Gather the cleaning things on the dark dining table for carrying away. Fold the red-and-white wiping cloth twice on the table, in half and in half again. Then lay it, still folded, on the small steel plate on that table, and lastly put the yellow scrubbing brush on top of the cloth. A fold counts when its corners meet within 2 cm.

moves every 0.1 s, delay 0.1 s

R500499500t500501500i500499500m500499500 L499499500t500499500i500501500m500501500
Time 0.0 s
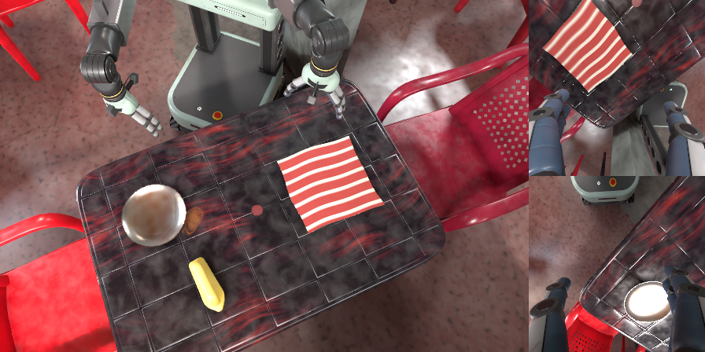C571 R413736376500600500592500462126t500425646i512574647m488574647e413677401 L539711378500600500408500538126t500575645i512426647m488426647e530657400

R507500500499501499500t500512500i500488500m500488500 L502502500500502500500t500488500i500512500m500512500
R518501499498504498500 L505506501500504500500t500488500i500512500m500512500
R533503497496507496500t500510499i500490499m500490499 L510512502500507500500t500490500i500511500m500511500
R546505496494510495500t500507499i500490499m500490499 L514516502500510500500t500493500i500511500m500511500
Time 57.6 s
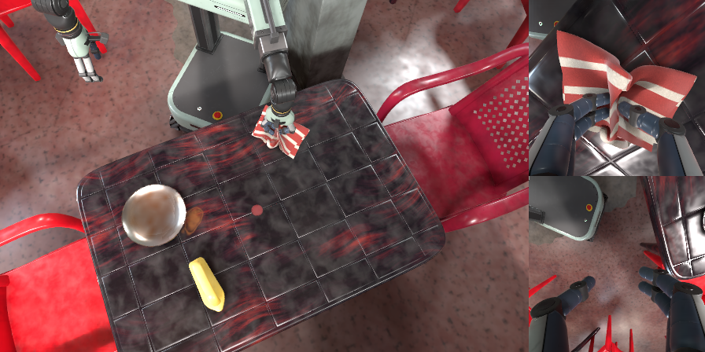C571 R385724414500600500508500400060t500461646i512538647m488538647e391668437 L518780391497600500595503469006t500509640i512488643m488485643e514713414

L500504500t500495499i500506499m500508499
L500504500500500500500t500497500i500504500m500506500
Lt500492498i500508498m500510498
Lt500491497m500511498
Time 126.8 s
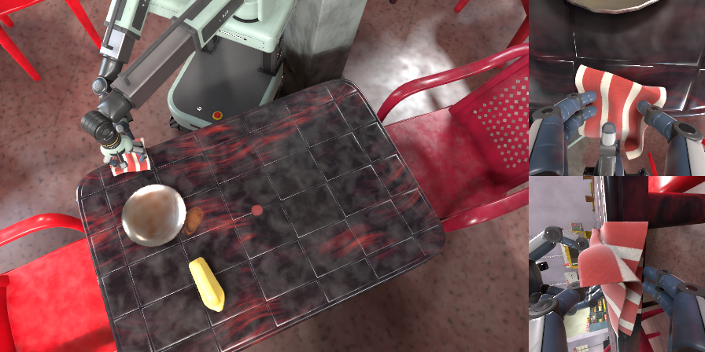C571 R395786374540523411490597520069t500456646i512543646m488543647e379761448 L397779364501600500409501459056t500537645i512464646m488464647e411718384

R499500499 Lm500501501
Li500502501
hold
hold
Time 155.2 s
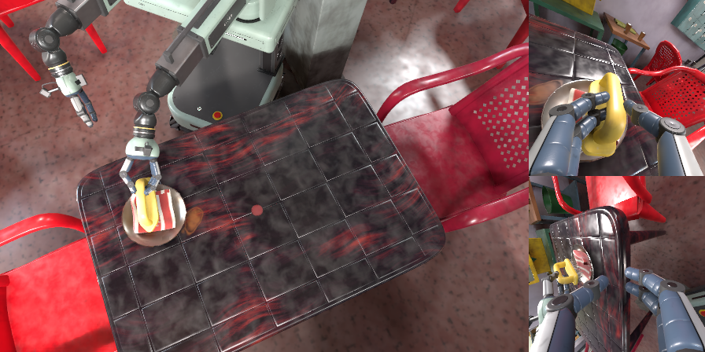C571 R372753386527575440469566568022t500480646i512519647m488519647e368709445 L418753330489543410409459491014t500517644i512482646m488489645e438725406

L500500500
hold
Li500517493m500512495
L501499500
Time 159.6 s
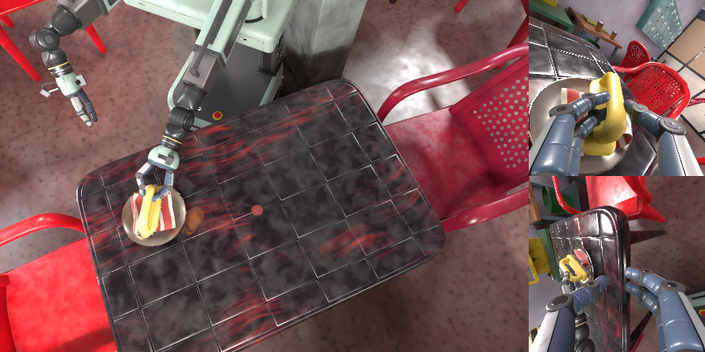C571 R372753386527575440469566568022t500480646i512519647m488519647e368709445 L422762330462526411416450521014t500517645i512483646m488489646e454740406

Lt500501500i500498500m500498500
Lt500503500i500496500m500496500
Lt500506500i500493500m500491500
Lt500513500i500487500m500483500
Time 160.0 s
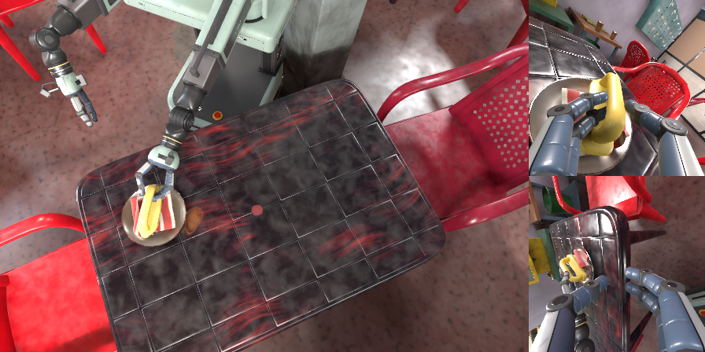C571 R372753386527575440469566568022t500480646i512519647m488519647e368709445 L422762330462526411416450521022t500521645i512478646m488484646e455740406

Lt500509501i500490501m500486501
Li500496501m500492501
hold
hold
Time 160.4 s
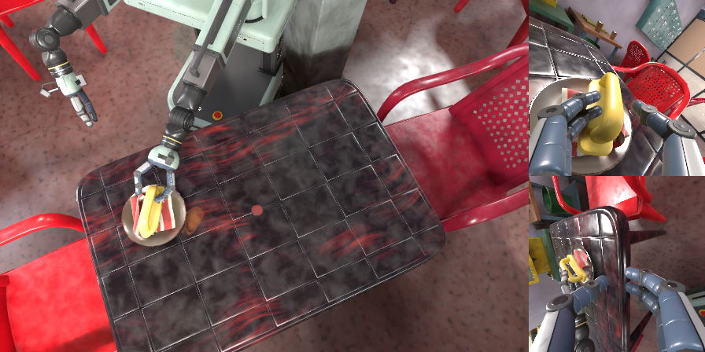C571 R372753386527575440469566568022t500480646i512519647m488519647e368709445 L422762330462526411416450521042t500530646i512470647m488471647e454740406

Li500501500
hold
hold
hold
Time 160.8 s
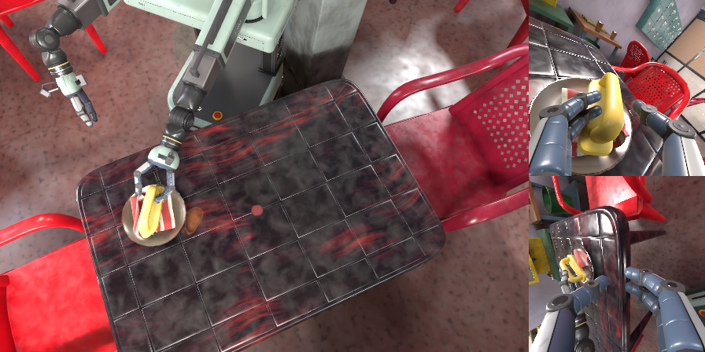C571 R372753386527575440469566568022t500480646i512519647m488519647e368709445 L422762330462526411416450521042t500530646i512471647m488471647e454740406

hold
hold
L501499498503501497500t500503500i500497500m500497500
L500498497505502494500
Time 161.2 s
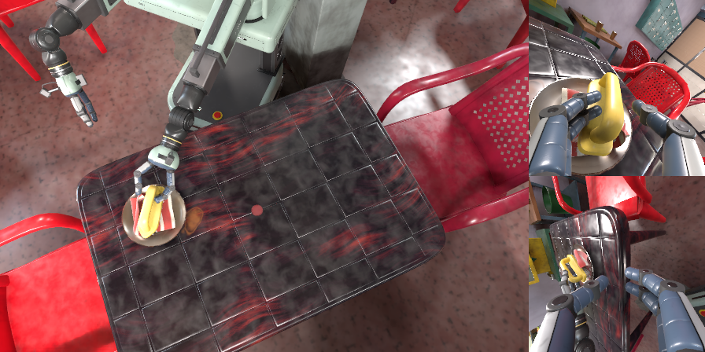C571 R372753386527575440469566568022t500480646i512519647m488519647e368709445 L422762329462527411416451521043t500530646i512470647m488471647e454739406

L499498495508504491500
L498498495510505488500
L497497494511505486500
L498498493511505485500
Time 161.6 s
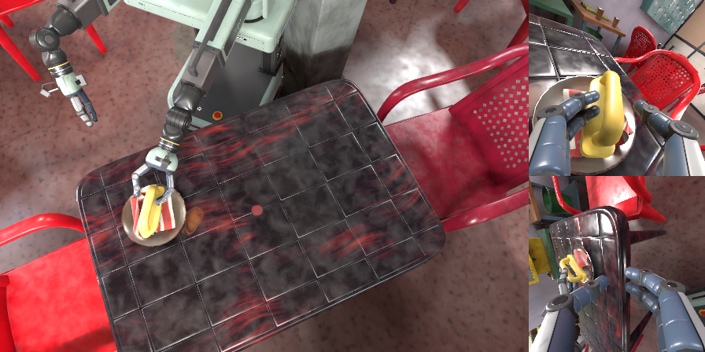C571 R372753386527575440469566568022t500480646i512519647m488519647e368709445 L421762328462540416411458520047t500532646i512468647m488469647e454734402

L498498493511505486500
L498498493512505486500
L498497493512505486500
L498498493511505486500
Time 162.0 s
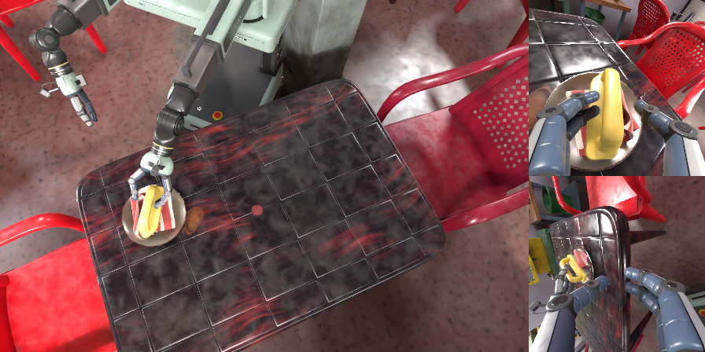C571 R372753386527575440469566568022t500480646i512519647m488519647e368709445 L420762325467560427406474522047t500533646i512468647m488468647e450723393

L498498494510505488500
L498498496508504491500
L499498498505502494500
hold
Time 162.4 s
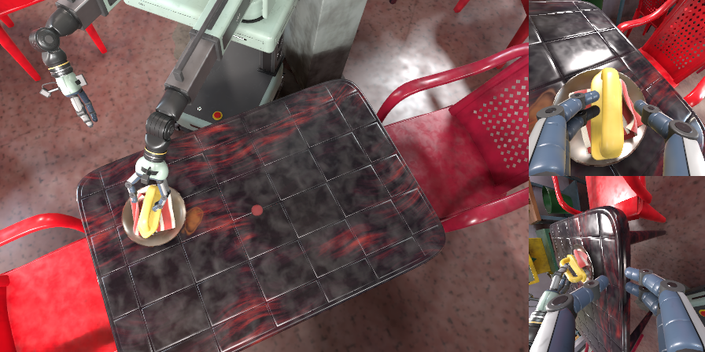C571 R372753386527575440469566568022t500480646i512519647m488519647e368709445 L420762324471571435404483524047t500533646i512468647m488468647e448719387

hold
hold
L502500499t500495500i500505500m500505500
L504500499
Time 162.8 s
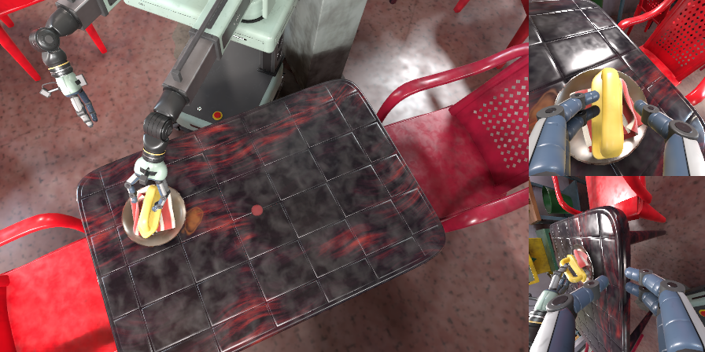C571 R372753386527575440469566568022t500480646i512519647m488519647e368709445 L420761324472572436404484524045t500532646i512469647m488469647e447717386

L504500499t500494500i500505500m500505500
Lt500494500i500505500m500505500
Lt500494500i500505500m500505500
Lt500494500i500505500m500505500
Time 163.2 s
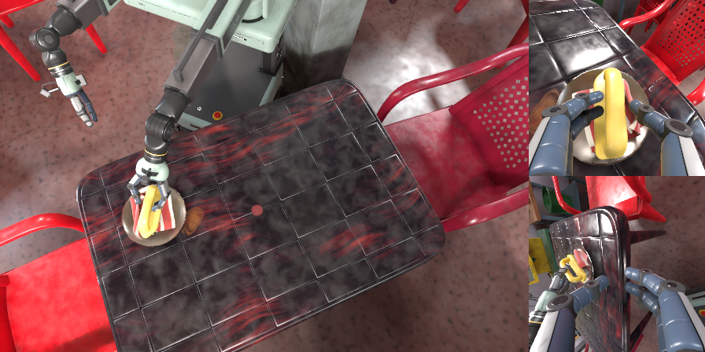C571 R372753386527575440469566568022t500480646i512519647m488519647e368709445 L421762323472572436404484524031t500524646i512475647m488476647e448718386

Lt500494500i500505500m500505500
Lt500494500i500505500m500505500
Lt500497500i500502500m500505500
Lt500500499i500501500m500505500
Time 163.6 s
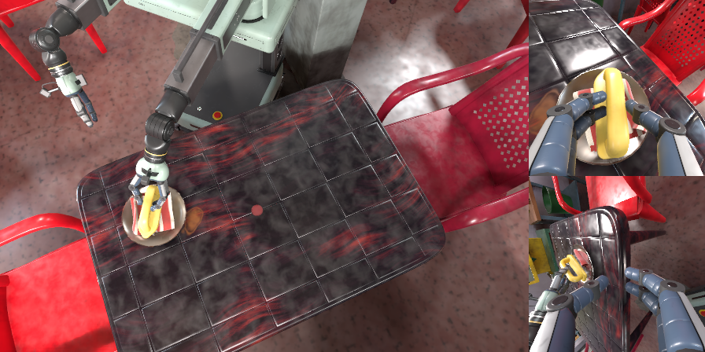C571 R372753386527575440469566568022t500480646i512519647m488519647e368709445 L421762323472572436404484524022t500519646i512478647m488481647e448718386

Li500501499m500505500
Lm500506499
Lt500493498i500506498m500504498
Lt500486495i500510497m500507497
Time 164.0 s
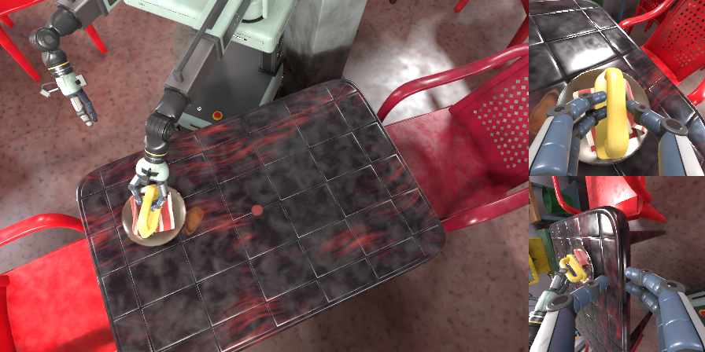C571 R372753386527575440469566568022t500480646i512519647m488519647e368709445 L421762323472572436404484524020t500520645i512479646m488486647e448718386

Lt500482493i500513496m500509496
Lt500484494m500510496
Lt500487495
Li500514496
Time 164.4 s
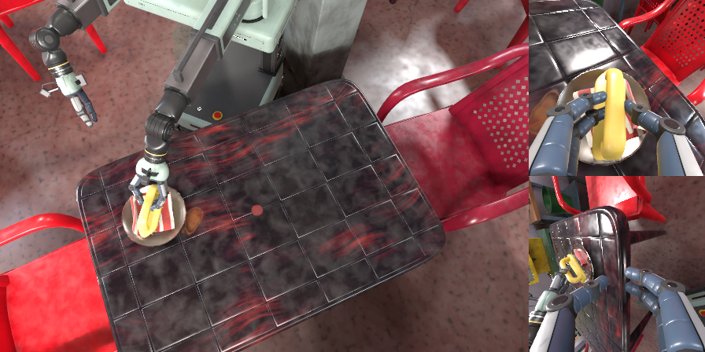C571 R372753386527575440469566568022t500480646i512519647m488519647e368709445 L421762323472572436404484524017t500516645i512479646m488486646e448718386

hold
hold
hold
hold
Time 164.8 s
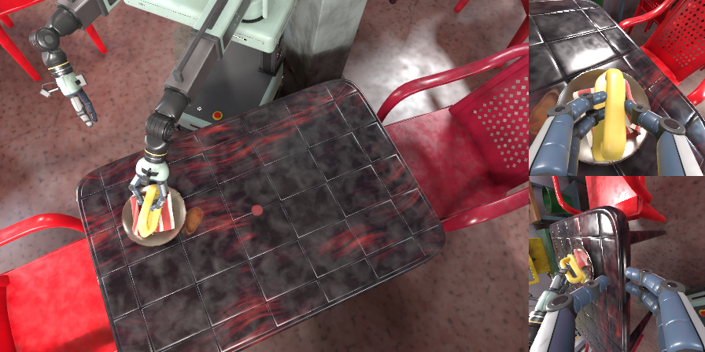C571 R372753386527575440469566568022t500480646i512519647m488519647e368709445 L421762323472572436404484524017t500516645i512479647m488486646e448718386

hold
hold
L501494500
L501488500
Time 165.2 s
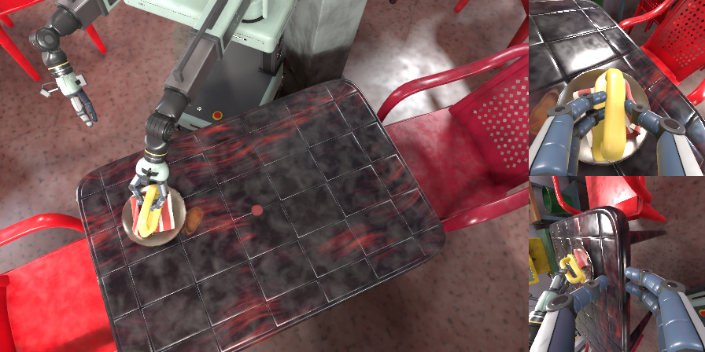C571 R372753386527575440469566568022t500480646i512519647m488519647e368709445 L421761323472572436404484524017t500516645i512479647m488486646e448717386

L500483500
L500482500
L500487500t500486495i500516495
L500493500t500484494i500518494m500508497
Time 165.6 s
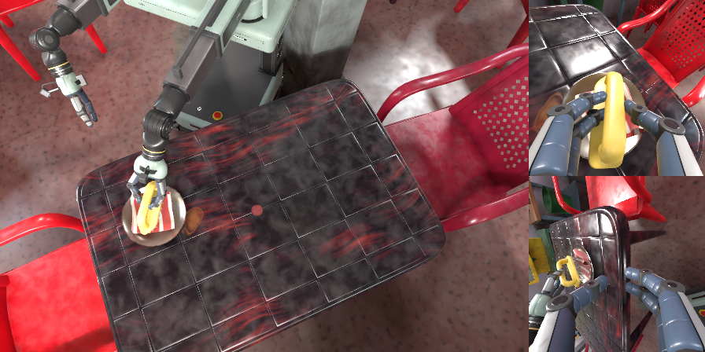C571 R372753386527575440469566568022t500480646i512519647m488519647e368709445 L421756323472572436404484524015t500516645i512479647m488488645e448714386

Lt500483492i500519492m500510496
Lt500482492i500521492
hold
L500499501499499500500
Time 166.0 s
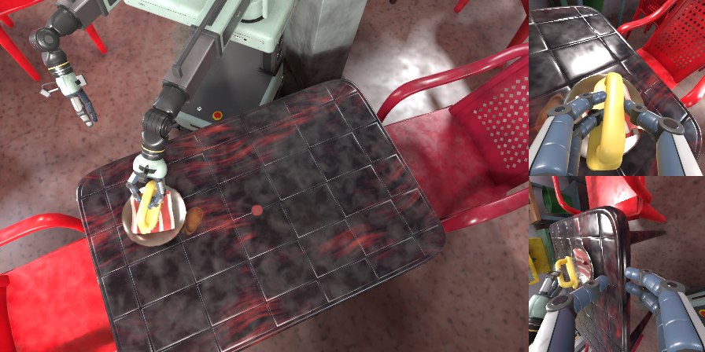C571 R372753386527575440469566568022t500480646i512519647m488519647e368709445 L421755323472572436404484524014t500515644i512479647m488489645e448713385

L499499501498495502500
L498500502496489504500
L497501501495485505500
L496501502495484505500
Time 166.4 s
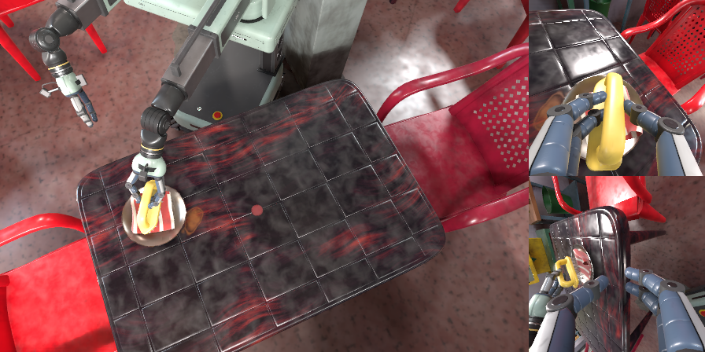C571 R372753386527575440469566568022t500480646i512519647m488519647e368709445 L421756323476569432403482516014t500515644i512479647m488489645e446714387

L495501501494484505500
L495501500494484505500
L493501499496483504500
L492501498498483503500
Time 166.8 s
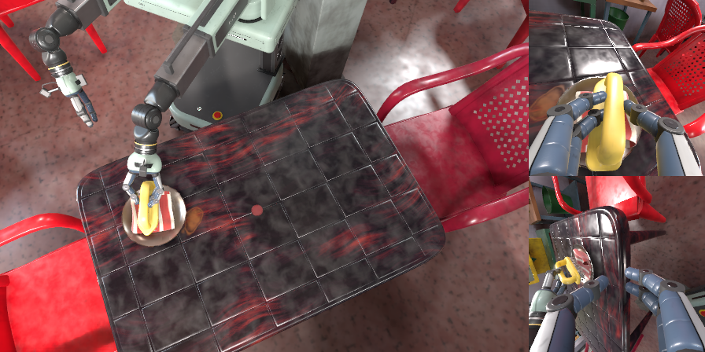C571 R372753386527575440469566568022t500480646i512519647m488519647e368709445 L419757323488562423403476495014t500515644i512479647m488489645e438718393

L491501498499482502500
L491501498499483502500
L491501497500485502500
L491502497500488501500t500483492i500522491m500508497
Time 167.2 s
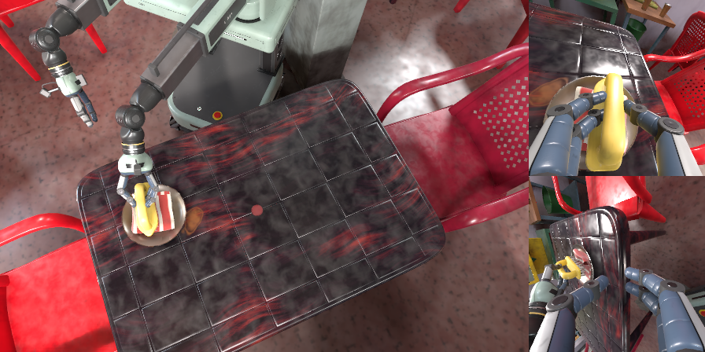C571 R372753386527575440469566568022t500480646i512519647m488519647e368709445 L416757322503561421407473475014t500515644i512479647m488489645e427719391

L492503498500490500500
L492503499499492500500
hold
L498500500
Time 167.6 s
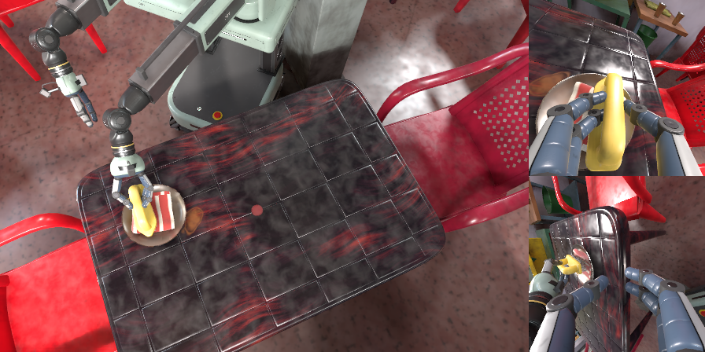C571 R372753386527575440469566568022t500480646i512519647m488519647e368709445 L414759321511561422410473466014t500515644i512479647m488489645e422720390

hold
hold
hold
L500499500
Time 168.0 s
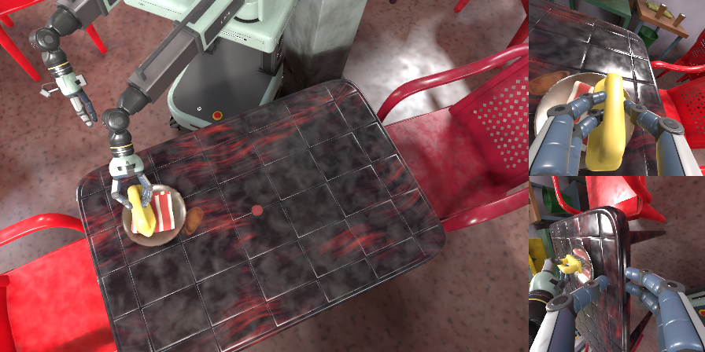C571 R372753386527575440469566568022t500480646i512519647m488519647e368709445 L413759321511561422410472465014t500515644i512479647m488489645e421721390

L500500500
hold
hold
hold
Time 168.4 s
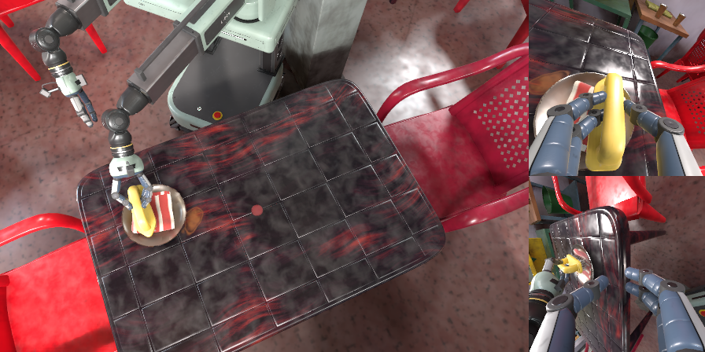C571 R372753386527575440469566568022t500480646i512519647m488519647e368709445 L413759321511561422410473466014t500515644i512479647m488489645e421721390

Lt500483493m500507498
L501500500
L501502500
L502503500
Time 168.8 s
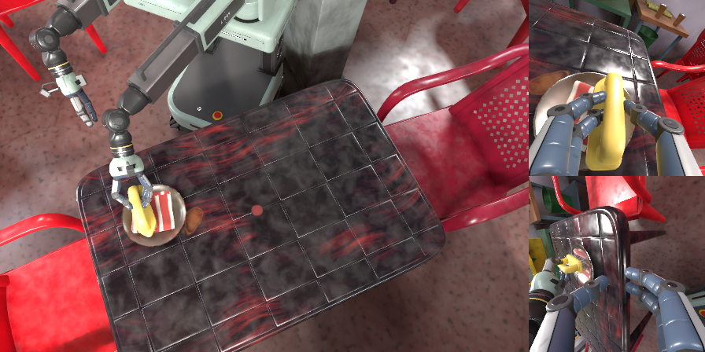C571 R372753386527575440469566568022t500480646i512519647m488519647e368709445 L413760321511561422410473466014t500515645i512479647m488489646e421721390

L501502500
L501501500
L501501500
L501501500i500523490m500507497
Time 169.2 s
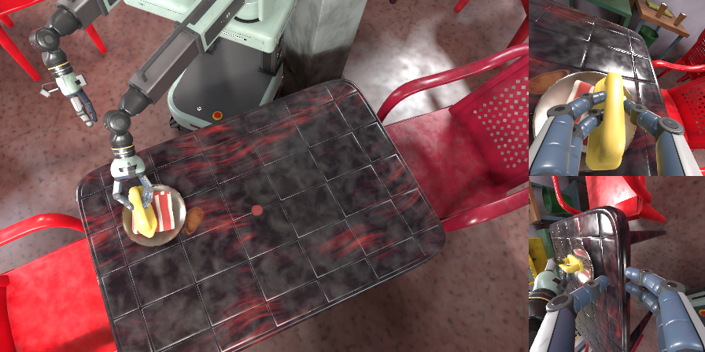C571 R372753386527575440469566568022t500480646i512519647m488519647e368709445 L414761321511561422410473466014t500515645i512479647m488489646e421722390

L500501500
L500501500
L500501500
hold
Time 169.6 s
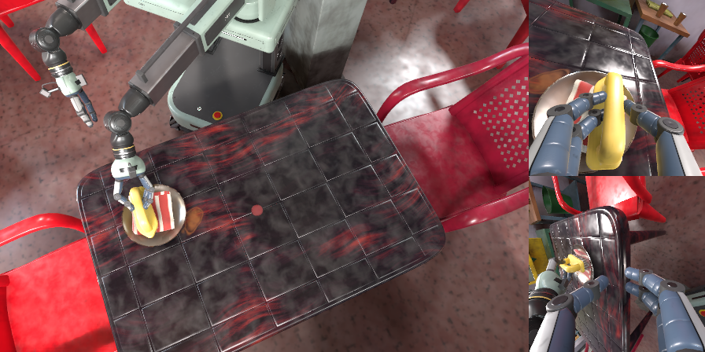C571 R372753386527575440469566568022t500480646i512519647m488519647e368709445 L414761321511561421410473466014t500515645i512479646m488490646e421723390

hold
hold
L500500500t500490496i500514495m500504499
Lt500498500i500503500m500501500
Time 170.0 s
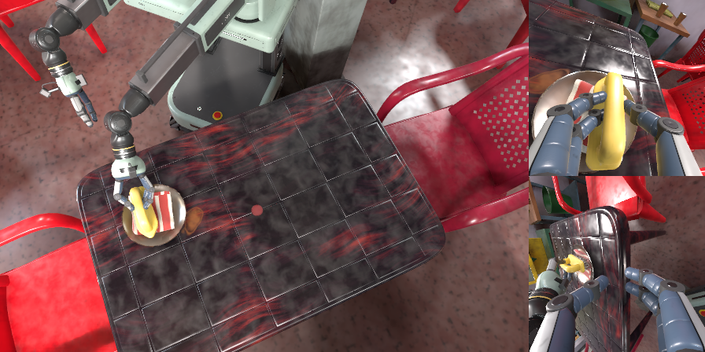C571 R372753386527575440469566568022t500480646i512519647m488519647e368709445 L414761321511561421410473466014t500515645i512479647m488490646e421723390

Lt500502500i500498500m500498500
Lt500504500i500497500m500496500
Lt500508500i500493500m500488500
Lt500515500i500486499m500481500
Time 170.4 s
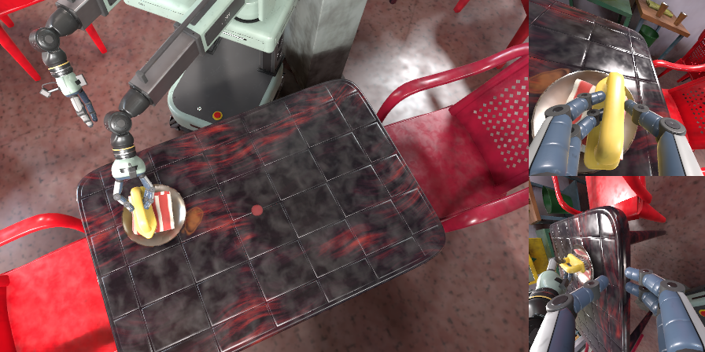C571 R372753386527575440469566568022t500480646i512519647m488519647e368709445 L414762321511561422410473466023t500520645i512475647m488485646e421723390

Lt500512500i500490499
Lt500507500i500497500m500491500
Li500503500
hold
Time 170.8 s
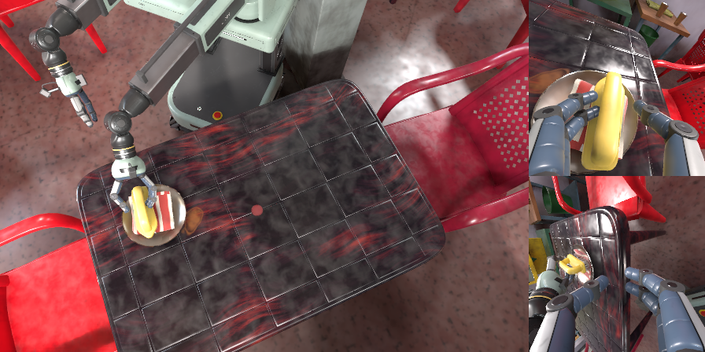C571 R372753386527575440469566568022t500480646i512519647m488519647e368709445 L414762321511561422410473466046t500532645i512467646m488470646e421723390

Li500502500
hold
hold
L500496504
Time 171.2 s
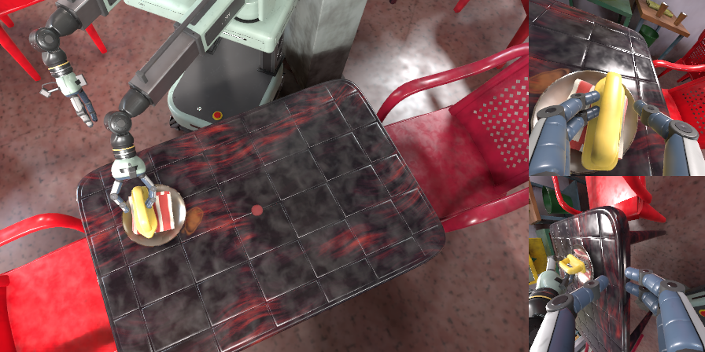C571 R372753386527575440469566568022t500480646i512519647m488519647e368709445 L414762321511561422410473466045t500532645i512469646m488470646e421723390

L499492508
L498486513
L498483515
L500481517
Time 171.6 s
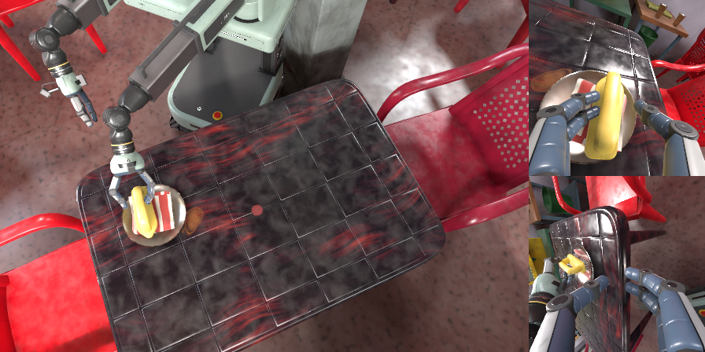C571 R372753386527575440469566568022t500480646i512519647m488519647e368709445 L413758325511561421410472466045t500532645i512469646m488470646e421720393

L502480517501500500500t500505500i500496500m500495500
L507477516501503500500
L514475515500506500500i500496500
L522471515500509500500
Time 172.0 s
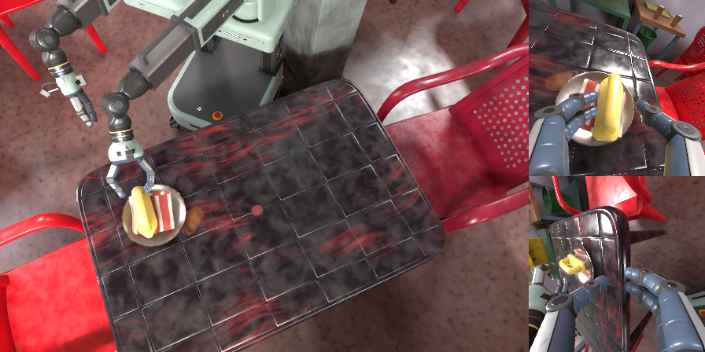C571 R372753386527575440469566568022t500480646i512519647m488519647e368709445 L415750331509561422409473469053t500536645i512466646m488466646e425713399

L527469515500510500500
L530467515500511500500
L530468514500511500500
L526472513500510500500
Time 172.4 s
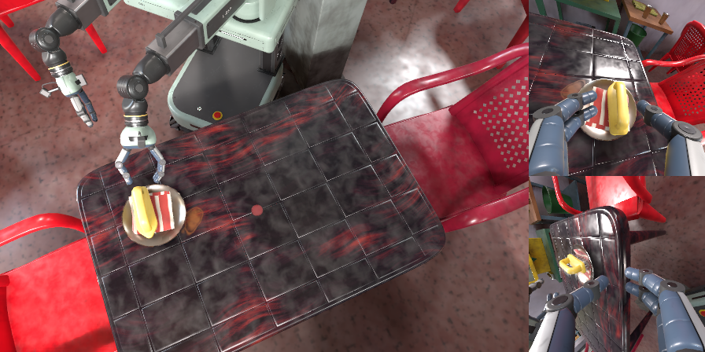C571 R372753386527575440469566568022t500480646i512519647m488519647e368709445 L425738337498561421406473481054t500536645i512465646m488465646e439704406

L520478510500508500500
L511486505
L505494502
hold
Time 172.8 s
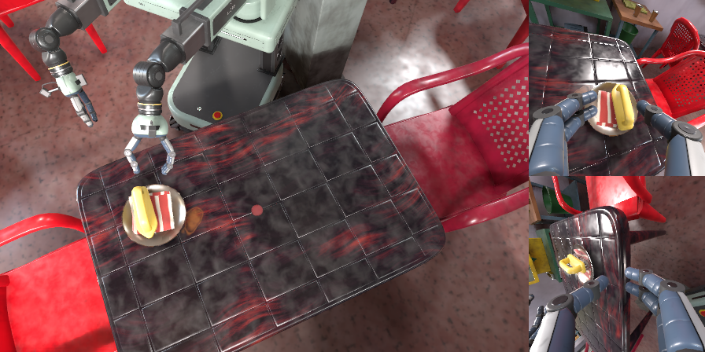C571 R372753386527575440469566568022t500480646i512519647m488519647e368709445 L430733339492561422405473488054t500536645i512465646m488465646e447699409

hold
L500499500
hold
hold
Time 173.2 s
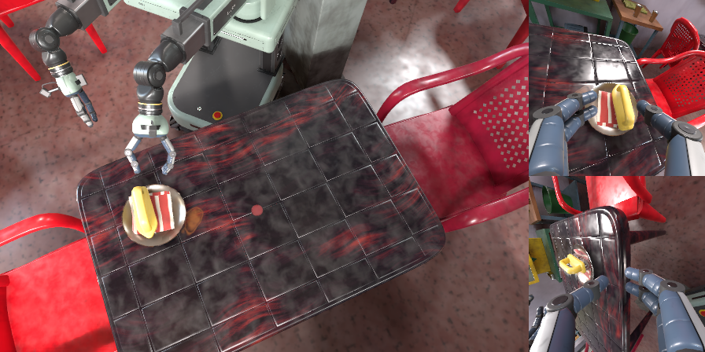C571 R372753386527575440469566568022t500480646i512519647m488519647e368709445 L431733339492561421405473488054t500536645i512465646m488465646e447699409

hold
hold
hold
hold
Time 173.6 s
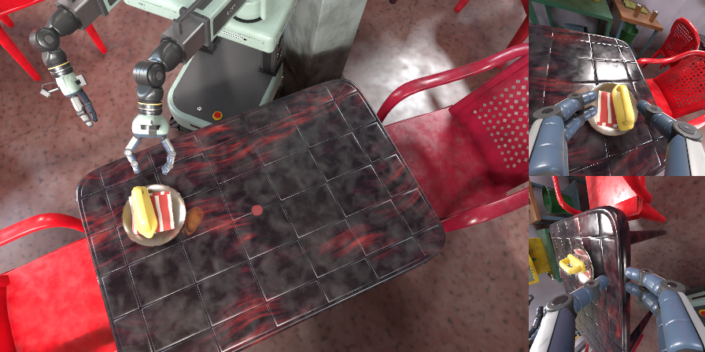C571 R372753386527575440469566568022t500480646i512519647m488519647e368709445 L430733339493561421405473488054t500536645i512465646m488465646e447699409

hold
hold
hold
hold
